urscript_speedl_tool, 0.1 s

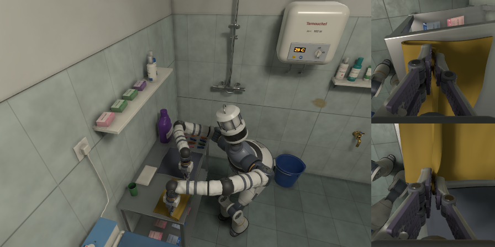R -27 1119 924, 0 100 0, -93 1 37, 4. L -116 1121 693, -9 99 5, -92 -11 38, 4. Camera 1895, -2 59 81, 100 3 0

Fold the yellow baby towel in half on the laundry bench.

speedl(in_tool([0.001, 0.055, 0.017, 0.00, 0.00, 0.00]), a=5) # right
rq_move(246) # right
speedl(in_tool([0.000, 0.049, 0.021, -0.12, 0.04, -0.03]), a=5) # left
rq_move(255) # left
